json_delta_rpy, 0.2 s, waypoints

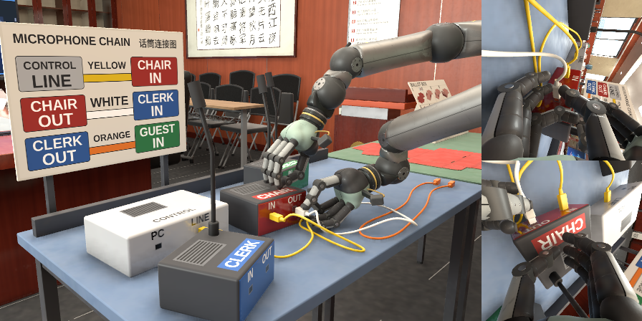R 801 29 876, 46 35 -82, 65 50 57, 3, tips 0 -11 144, 23 10 147, 0 10 147, -23 10 147. L 730 66 831, 81 52 -28, 23 15 96, 7, tips 0 4 144, 23 -26 147, 0 -21 150, -23 19 112. Base. Camera 728 959 1135, 16 -96 -22, -99 -17 0

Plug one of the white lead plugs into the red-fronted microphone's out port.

{"right": {"position": {"x": 0.2, "y": -0.6, "z": -8.6}, "rotation": {"roll": -0.3, "pitch": 0.2, "yaw": 0.0}, "grip": 0.14, "thumb": {"thumb_x": 0.0, "thumb_y": -14.1, "thumb_z": 4.8}, "index": {"index_x": 0.0, "index_y": 0.3, "index_z": 0.1}, "middle": {"middle_x": 0.0, "middle_y": 0.2, "middle_z": 0.1}, "ring": {"ring_x": 0.0, "ring_y": 0.3, "ring_z": 0.1}}, "left": {"position": {"x": 4.0, "y": -2.7, "z": -0.1}, "rotation": {"roll": 0.0, "pitch": 0.0, "yaw": -0.1}, "grip": 0.00, "thumb": {"thumb_x": 0.0, "thumb_y": -9.3, "thumb_z": -4.7}, "index": {"index_x": 0.0, "index_y": 0.2, "index_z": -0.1}, "middle": {"middle_x": 0.0, "middle_y": 17.5, "middle_z": -5.6}, "ring": {"ring_x": 0.0, "ring_y": -0.3, "ring_z": -0.3}}, "base": {"forward": -0.1, "left": -0.1, "turn_left": 0.0}}
